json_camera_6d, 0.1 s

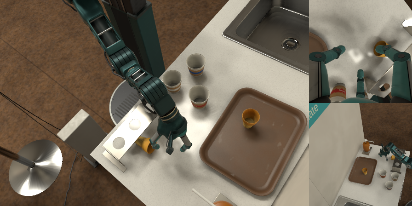R 56 132 885, 1 57 82, -80 -49 35, 84, tips 0 -50 153, 44 25 152, -43 25 152. Camera 1830, -17 -48 -86
{"arm": {"position": [0.056, 0.132, 0.885], "rotation": [-0.599, 0.663, -0.449, -0.801, -0.490, 0.345], "gripper": 0.084, "thumb": [0.000, -0.050, 0.153], "index": [0.044, 0.025, 0.152], "middle": [-0.043, 0.025, 0.152]}}

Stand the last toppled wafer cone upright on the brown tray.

{"arm": {"position": [0.027, 0.138, 0.893], "rotation": [-0.637, 0.602, -0.481, -0.760, -0.592, 0.266], "gripper": 0.085, "thumb": [0.000, -0.051, 0.153], "index": [0.044, 0.025, 0.152], "middle": [-0.044, 0.025, 0.152]}}
